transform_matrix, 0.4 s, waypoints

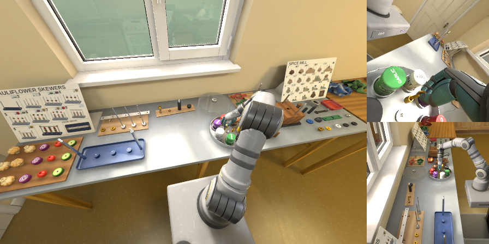R 409 -195 84, 5 3 -100, 15 99 3, 3, tips 13 31 104, 18 46 105, 4 47 105. Base. Camera 16 142 636, 64 -13 -75, -20 -98 0
matrix: -0.987 0.150 0.049 0.409 0.151 0.988 0.027 -0.195 -0.045 0.034 -0.998 0.084; gripper: 0.003; thumb: 0.013 0.031 0.104; index: 0.018 0.046 0.105; middle: 0.004 0.047 0.105
base: 0.000 0.000 0.000

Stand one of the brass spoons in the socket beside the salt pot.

matrix: -0.986 0.155 0.055 0.410 0.157 0.987 0.024 -0.195 -0.051 0.033 -0.998 0.072; gripper: 0.000; thumb: 0.014 0.039 0.101; index: 0.018 0.040 0.103; middle: 0.004 0.045 0.104
